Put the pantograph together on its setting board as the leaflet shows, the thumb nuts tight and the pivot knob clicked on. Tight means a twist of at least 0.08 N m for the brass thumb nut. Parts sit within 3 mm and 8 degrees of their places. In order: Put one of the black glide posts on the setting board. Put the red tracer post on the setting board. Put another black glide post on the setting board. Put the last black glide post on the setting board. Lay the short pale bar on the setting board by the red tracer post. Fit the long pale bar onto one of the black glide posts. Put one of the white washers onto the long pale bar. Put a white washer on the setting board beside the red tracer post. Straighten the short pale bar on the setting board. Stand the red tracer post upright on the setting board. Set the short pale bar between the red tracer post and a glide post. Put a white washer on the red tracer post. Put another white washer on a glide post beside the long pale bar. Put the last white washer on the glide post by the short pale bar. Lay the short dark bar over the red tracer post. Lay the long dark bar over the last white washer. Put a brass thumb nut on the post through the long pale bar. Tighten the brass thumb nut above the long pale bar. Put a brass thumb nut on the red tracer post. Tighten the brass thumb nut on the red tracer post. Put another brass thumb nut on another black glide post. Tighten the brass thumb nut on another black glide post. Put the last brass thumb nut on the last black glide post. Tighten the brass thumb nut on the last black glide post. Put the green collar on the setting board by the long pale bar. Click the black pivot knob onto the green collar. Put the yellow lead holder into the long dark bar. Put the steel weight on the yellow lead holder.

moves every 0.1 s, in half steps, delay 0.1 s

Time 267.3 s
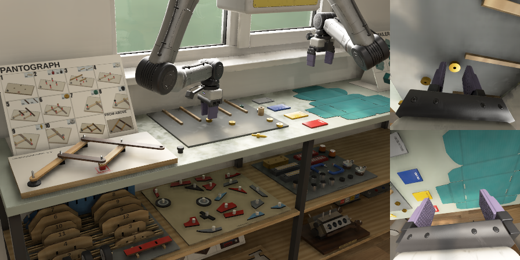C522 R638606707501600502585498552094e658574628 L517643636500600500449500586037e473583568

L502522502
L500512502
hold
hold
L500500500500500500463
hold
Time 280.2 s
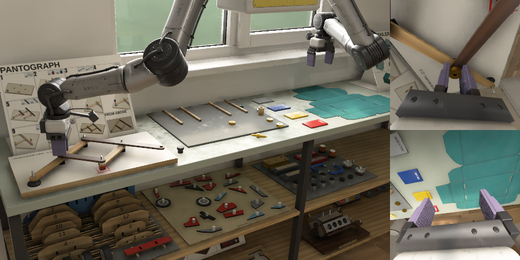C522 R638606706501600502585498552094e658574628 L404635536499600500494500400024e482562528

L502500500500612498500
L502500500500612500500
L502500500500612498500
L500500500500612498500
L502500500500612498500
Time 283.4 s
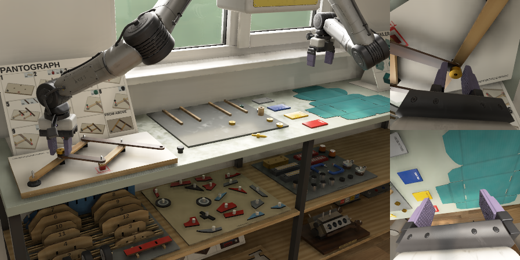C522 R638606707501600502585498552094e658574628 L405635537501600500402501480032e475549521

L500500500500388500500
L498500500500388500500
L498500500500388502500
L502500500500388502500
L502500502500388500500
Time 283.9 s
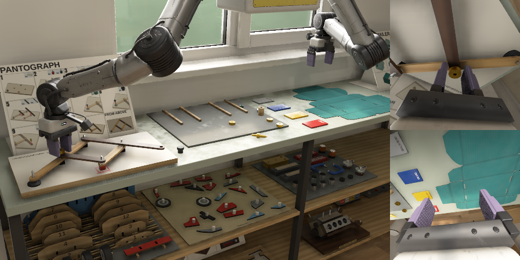C522 R638606706501600502585498552094e658574628 L404635536500600500465500406032e481559526

L500500502500388500500
L498500502500388502500
L500500500500388502500
L500500500500388500500
L500500500500388500500
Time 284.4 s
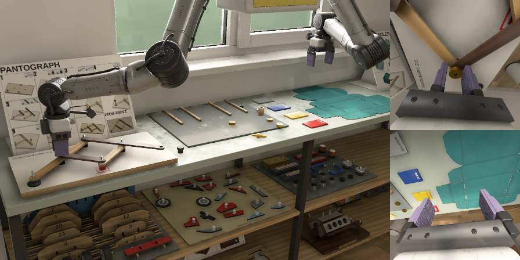C522 R638606707501600502585498552094e658574628 L404635536499600500562501421032e484569535

L500502500500388500500
L500502498498388502500
L500500498498388502500
L498500500500388500500
L498502500500388500500
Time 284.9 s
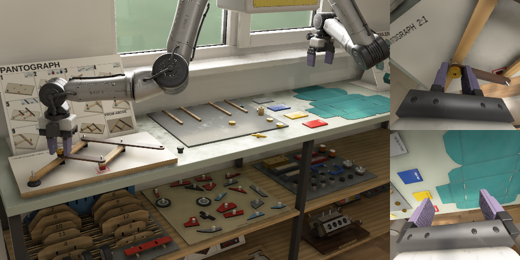C522 R638606707501600502585498552094e658574628 L405635535499600499599501511032e485578549

L500502500500396500468
L502500500500434500500
L502500500498474500500
hold
hold
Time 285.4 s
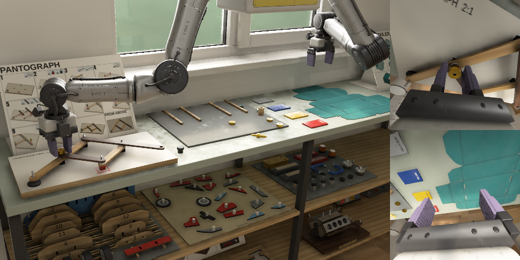C522 R638606706501600502585498552094e658574628 L405635535500600498575502566025e484582557

hold
L500500500500508500500
L498500498500546500500
L498500498500588500500
L500500500500608500500
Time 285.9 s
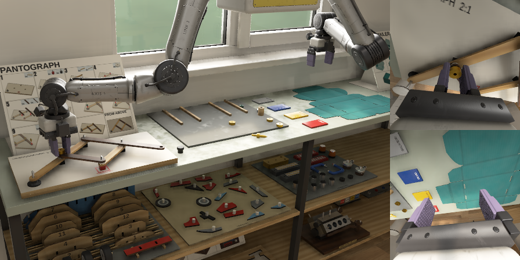C522 R638606707501600502585498552094e658574628 L405635535499600498588501548024e484580552

L500500500500612500500
L500500500500612498500
L500500500500612498500
L500500500500612498500
L502500500502612498500
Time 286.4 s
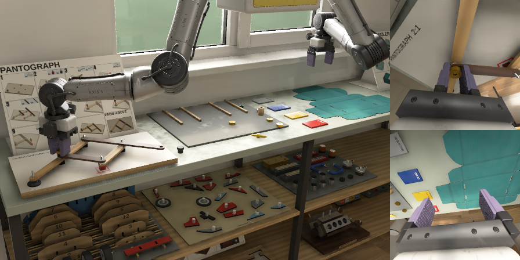C522 R638606707501600502585498552094e658574628 L404635535498600499587501451024e485572538

L502500500500612498500
L502500500500612498500
L502500500500614498500
L502500500500612498500
L502500500498612498500
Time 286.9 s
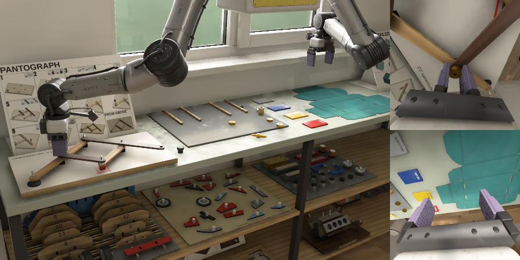C522 R638606707501600502585498552094e658574628 L404635536499600500504501400024e482561528

L502500500498612498500
L502500500500612498500
L502498500500612498500
L502498500500612498500
L502500500500612498500
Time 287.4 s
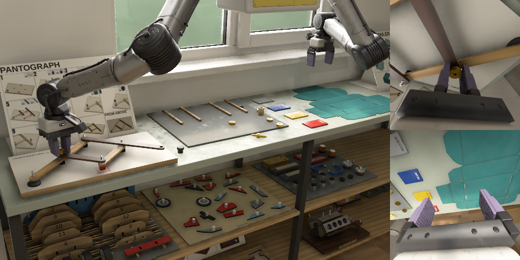C522 R638606707501600502585498552094e658574628 L404635537500600500417500444024e476551522

L502500500500612498500
L504500500500612498500
L504500500500612498500
L502500500500612498500
L502500500500612498500
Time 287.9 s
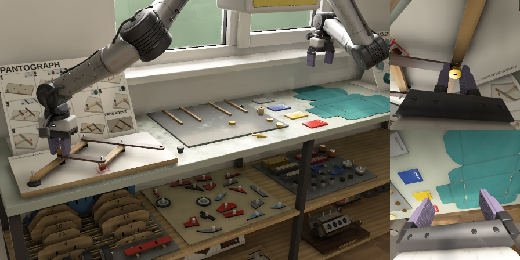C522 R637606707501600502585498552094e658574628 L405635537501600499409501541024e470542519

L502498500500612498500
L502498500500612498500
L500498500500606498515
L500500500500568500508
L500500500500526500500
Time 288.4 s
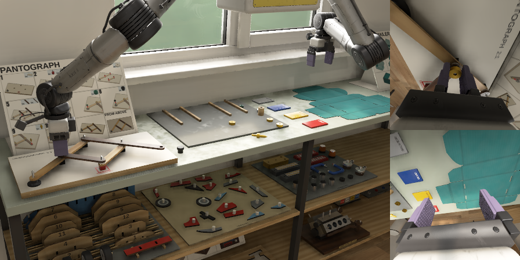C522 R638606707501600502585498552094e658574628 L405635536500600498482502598024e464536518

hold
hold
hold
hold
hold
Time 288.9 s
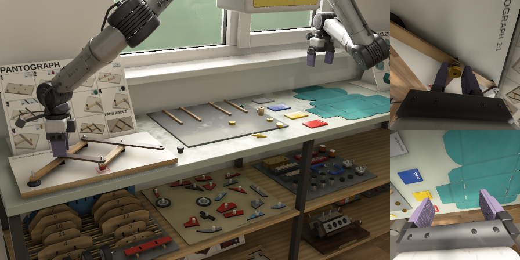C522 R638606707501600502585498552094e658574628 L406635536500600498487502599032e464536518

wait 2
L500500500500456500500
L500500500500410500500
L500502500500388502500
L500502500500388502500
L500500498500388500500
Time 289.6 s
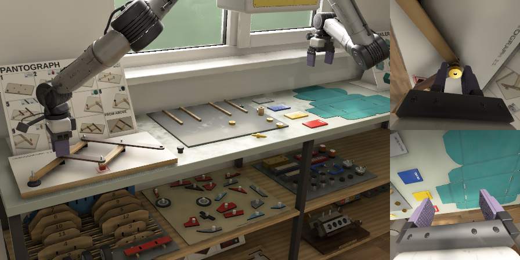C522 R638606707501600502585498552094e658574628 L405635537501600499432501573032e468541518

L498500500500388500500
L500502500500388502500e527536509
L500502500500388502500
L502502500500388500500
L498500500500388500500
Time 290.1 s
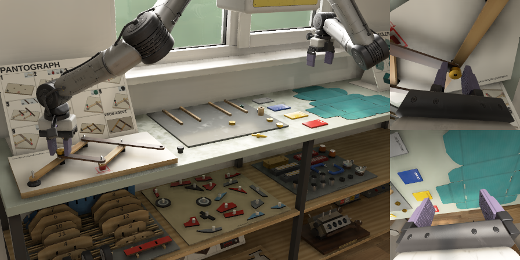C522 R638606707501600502585498552094e658574628 L405636537501600500402501480032e474549521

L498500500500388502500
L500500500500388502500
L502500500500386500500
L500500502500388500500
L498500500500388500500
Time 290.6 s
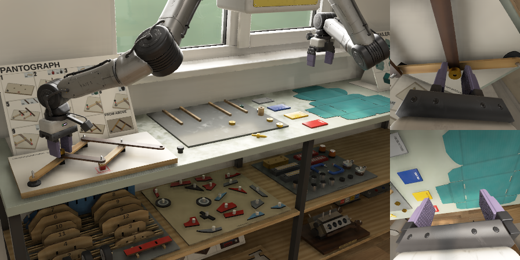C522 R638606707501600502585498552094e658574628 L404635536500600500466500406032e480558526

L500500500500388500500
L500500500498388500500
L500500500498388502500
L500500500500388502500
L500500500500388502500
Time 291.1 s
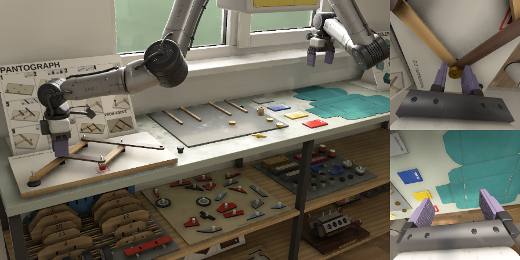C522 R638606707501600502585498552094e658574628 L404635535499600500562500421032e484568535

L500500500500388500500
L500500500500388500500
L500500500500388500500
L502500500498388502500
L500500502498388502500
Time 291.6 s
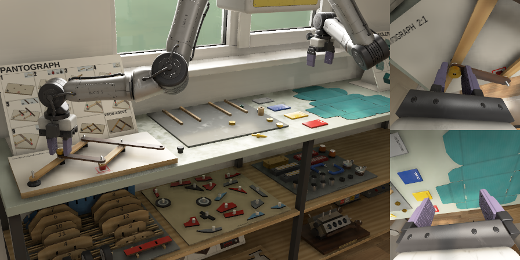C522 R638606706501600502585498552094e658574628 L405635535499600499599501511032e485578548

L500502502500396500468
L498500500500434500500
hold
L500500498498496500500
hold
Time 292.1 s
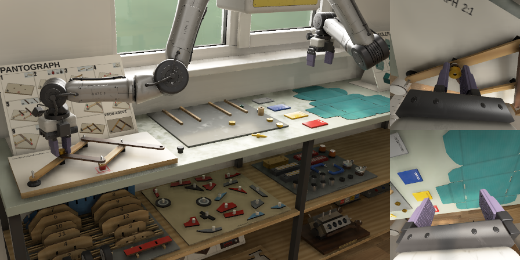C522 R638606706501600502585498552094e658574628 L405635535499600498575502566023e484582556

hold
hold
hold
L500500500500544500500
L500500500500586500500
L500500498500604500500
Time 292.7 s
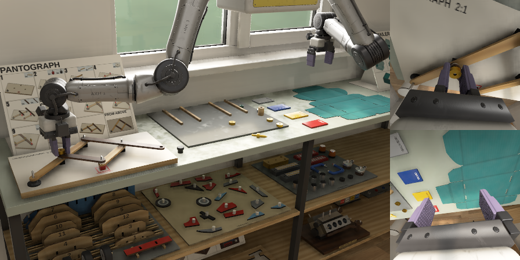C522 R638606707501600502585498552094e658574628 L405635535499600498591502541023e485580551

L500500500502606498500
L500500502500606498500
L500500502500606498500
L500500502500606498500
L500500500502606498500
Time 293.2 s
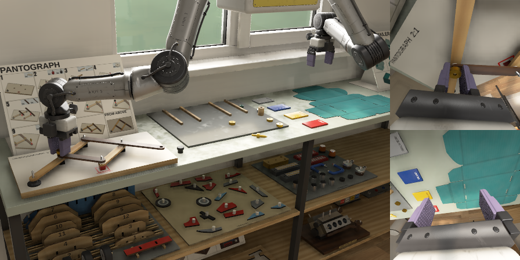C522 R638606706501600502585498552094e658574628 L404635535499600499586500448023e485572539

L502500500502604498500
L502500500500606498500
L502500502500606498500
L502500502500606498500
L502500500500606498500
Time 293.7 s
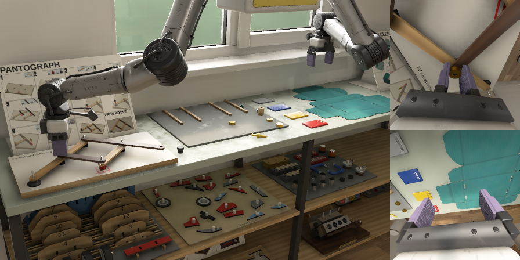C522 R637606706501600502585498552094e658574628 L404635536499600500507500400023e482562529

L502500500500606498500
L502500500500606498500
L502500500500606498500
L502500500500604498500
L502500500500606498500
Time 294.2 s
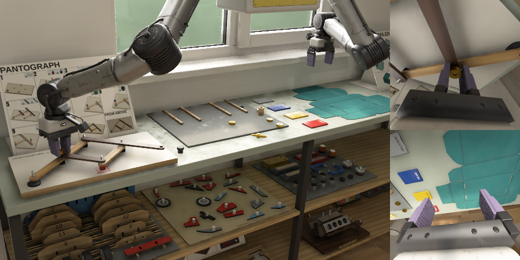C522 R638606707501600502585498552094e658574628 L404635537500600500422500437023e477552522

L502500500500606498500
L502500500500602498500
L502500500498578498500
L502500500498552498500
L502500500500538500500
